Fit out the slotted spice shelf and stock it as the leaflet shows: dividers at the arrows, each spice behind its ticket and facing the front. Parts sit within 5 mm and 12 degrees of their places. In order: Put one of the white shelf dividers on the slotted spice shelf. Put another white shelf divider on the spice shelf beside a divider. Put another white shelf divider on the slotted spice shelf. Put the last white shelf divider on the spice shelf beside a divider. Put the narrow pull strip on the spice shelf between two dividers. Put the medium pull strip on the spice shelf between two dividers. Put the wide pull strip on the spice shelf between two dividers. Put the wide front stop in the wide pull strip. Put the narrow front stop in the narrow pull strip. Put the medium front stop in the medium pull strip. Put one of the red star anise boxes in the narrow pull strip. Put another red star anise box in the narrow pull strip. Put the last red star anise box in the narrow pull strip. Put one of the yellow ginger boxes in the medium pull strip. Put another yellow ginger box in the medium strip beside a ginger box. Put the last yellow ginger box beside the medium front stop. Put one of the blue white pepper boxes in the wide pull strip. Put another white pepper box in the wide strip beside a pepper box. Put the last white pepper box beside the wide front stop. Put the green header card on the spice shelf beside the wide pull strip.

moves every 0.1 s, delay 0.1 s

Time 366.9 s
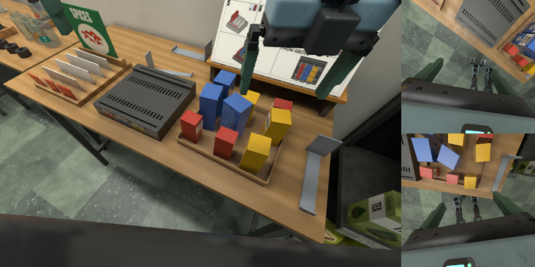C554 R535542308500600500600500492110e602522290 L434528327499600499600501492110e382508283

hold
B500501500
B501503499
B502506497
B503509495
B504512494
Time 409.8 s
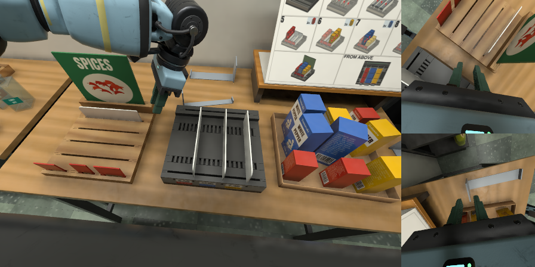C554 R655580321500600500490500400026e643531244 L472579335458589485470501595026e429512307

L486501512500516506500
L486502512500516506500
L484506512500515506500
L482510512500513505500
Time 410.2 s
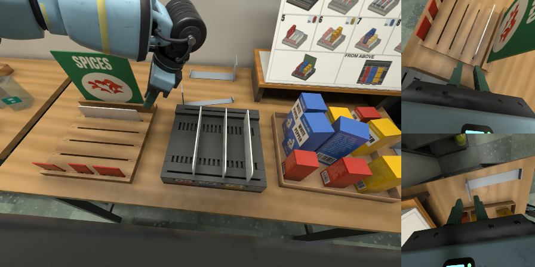C554 R655579320500600500490500400026e643531244 L466579340447585496494501600026e429512307

L482515509500509504500
L484518506500505502500e493505500
Re500497499 L488516503
L492510501
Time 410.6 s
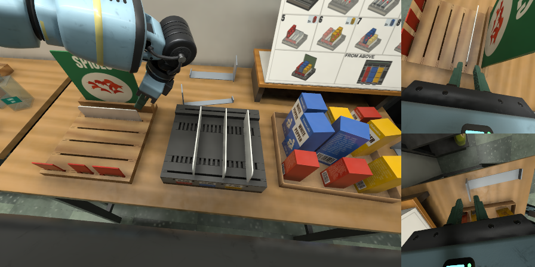C554 R655579320500600500490500400026e643531244 L458585344443582504508501600026e426513307

L496505500
hold
hold
hold
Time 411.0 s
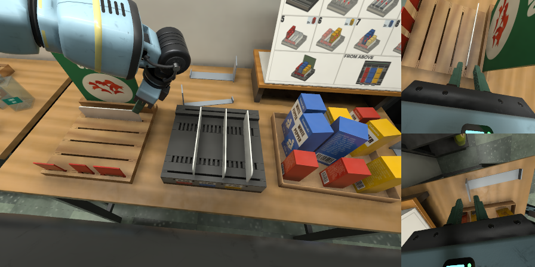C554 R655580321500600500490500400026e642531244 L455589344443582504509501600026e425515308

L497504500500500500503
L493510500500500500496
L490514500
L489515501
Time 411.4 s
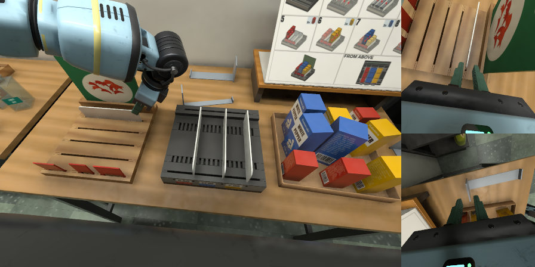C554 R655580321500600500490500400026e642531244 L454592344443582504509501600022e424516308

L490514501
L493511500
L496505500
L499501500501500500503
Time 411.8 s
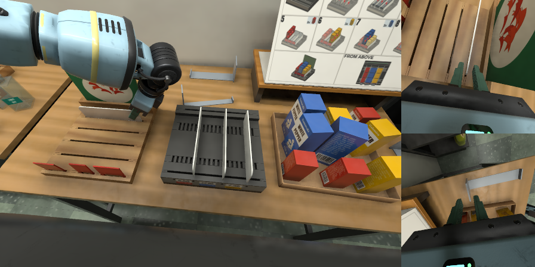C554 R655580321500600500490500400026e643531244 L450598344443582504509501600022e422519308

L500500500
L500500500500500500475
hold
hold
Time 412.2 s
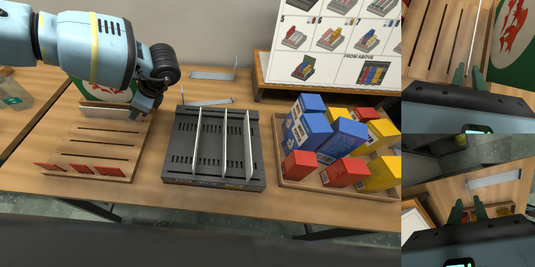C554 R655580321500600500490500400026e643531244 L450598344443582505509501600012e421519308

hold
hold
hold
L500495500
L500490500
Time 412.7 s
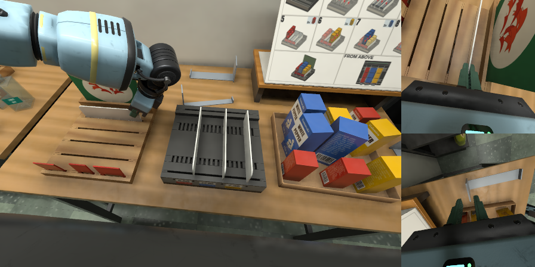C554 R655580321500600500490500400026e643531244 L450597344443582505509501600002e421519308

L501485499
L503481497
L508476495
L514472493500499500500
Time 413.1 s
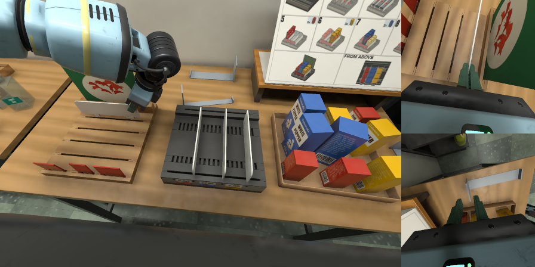C554 R655580321500600500490500400026e643531244 L451590344443582505509501600002e420515307

L517475491500493500500
L516480492500488501500
L513489494499485501500
L511496497500483500500
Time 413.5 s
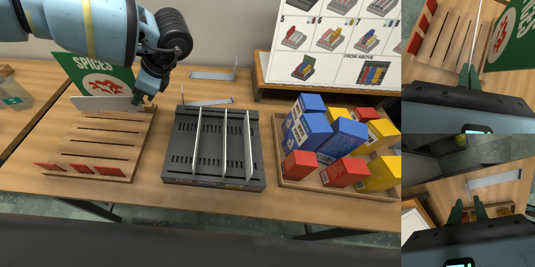C554 R655580321500600500490500400026e642531245 L458580340442582497496501600002e425511306

L510499498500483500500
L510499497500483500500
L511499497500483500500
L511499498500483500500e515500501
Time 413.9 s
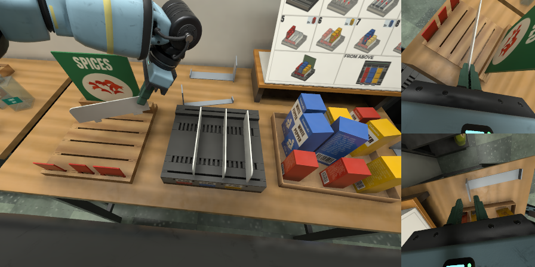C554 R655580321500600500490500400026e642531244 L462579339445582482470501595002e430513308

L511499498500483500500e516495500
L511498498500483500500
L511499498500483500500
L510501498500483500500
